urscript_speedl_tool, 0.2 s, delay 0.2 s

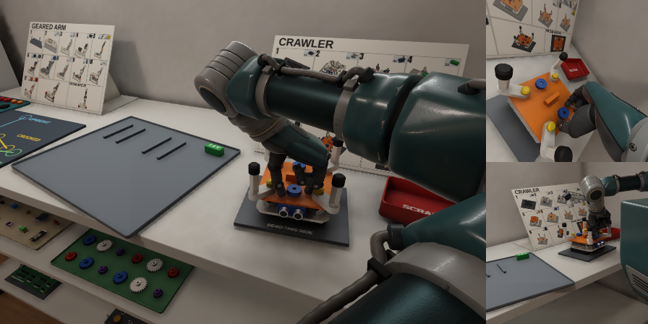R 86 297 393, 0 100 1, 99 0 13, 18, tips 15 24 124, 15 70 126, 7 44 72, -10 41 65, -21 39 59. Camera 377, -1 53 85, 100 1 0

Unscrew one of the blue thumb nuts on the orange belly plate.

speedl(in_tool([0.000, -0.003, 0.001, 0.00, 0.01, -0.10]), a=5)
rq_move(231)
set_thumb([0.000, 0.000, 0.000])
set_index([0.000, -0.005, 0.000])
set_middle([0.000, 0.000, 0.000])
set_ring([0.000, 0.000, 0.000])
set_little([0.000, 0.000, 0.000])
